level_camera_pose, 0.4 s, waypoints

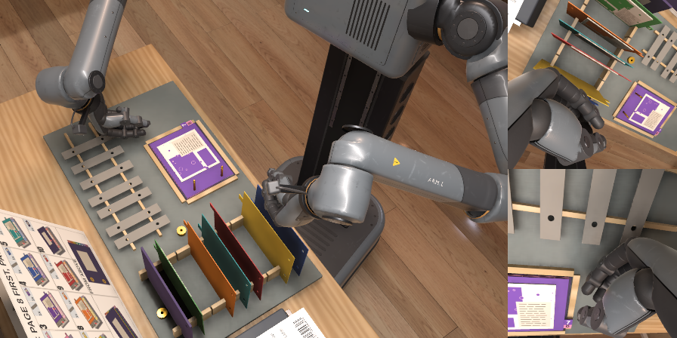R -188 1035 800, 92 36 17, -39 90 19, 14, tips 16 32 124, 25 62 125, 6 62 124, -13 40 66. L 86 834 537, -30 36 88, 5 -92 39, 5, tips 17 -36 124, 24 -58 124, 6 -58 124, -14 -58 121. Camera 1091, 5 83 56, 100 -6 0
R453759450592536517461590519014t500500500i500500500m500500500r500500500 L521708384470536588505408539005t500500500i500500500m500500500r500500500

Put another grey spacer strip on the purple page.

R451757451592536517461590519013i500499500m500499500r500501499 Lt501499500i500501500
